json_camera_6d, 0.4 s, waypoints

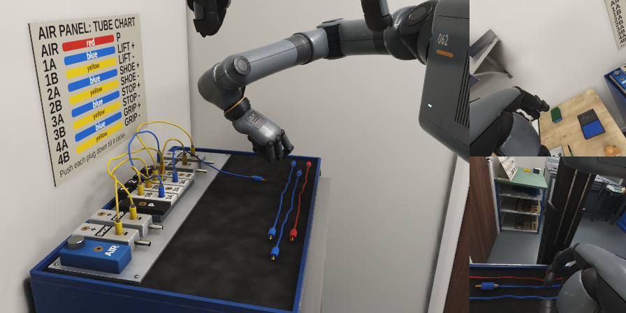R 89 0 1030, 18 73 66, 78 30 -55, 7, tips 17 30 107, 25 63 109, 6 44 75, -13 40 67. L 42 -102 303, 0 94 35, 100 0 -1, 96, tips 17 13 122, 29 -106 123, 6 -107 125, -18 -107 121. Base. Camera 453, 0 -94 -35
{"right": {"position": [0.089, 0.000, 1.030], "rotation": [0.597, -0.616, 0.515, 0.781, 0.298, -0.549], "gripper": 0.007, "thumb": [0.017, 0.030, 0.107], "index": [0.025, 0.063, 0.109], "middle": [0.006, 0.044, 0.075], "ring": [-0.013, 0.040, 0.067]}, "left": {"position": [0.042, -0.102, 0.303], "rotation": [0.010, -0.353, 0.936, 1.000, 0.003, -0.010], "gripper": 0.096, "thumb": [0.017, 0.013, 0.122], "index": [0.029, -0.106, 0.123], "middle": [0.006, -0.107, 0.125], "ring": [-0.018, -0.107, 0.121]}, "base": [0.000, 0.000, 0.000]}

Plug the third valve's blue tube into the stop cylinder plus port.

{"right": {"position": [0.077, -0.005, 1.048], "rotation": [0.822, -0.518, 0.235, 0.470, 0.386, -0.793], "gripper": 0.007, "thumb": [0.017, 0.030, 0.108], "index": [0.025, 0.063, 0.109], "middle": [0.006, 0.044, 0.075], "ring": [-0.013, 0.040, 0.067]}, "left": {"position": [0.042, -0.102, 0.304], "rotation": [0.010, -0.353, 0.936, 1.000, 0.003, -0.010], "gripper": 0.096, "thumb": [0.017, 0.013, 0.122], "index": [0.029, -0.106, 0.123], "middle": [0.006, -0.107, 0.125], "ring": [-0.018, -0.107, 0.121]}, "base": [0.000, 0.000, 0.000]}
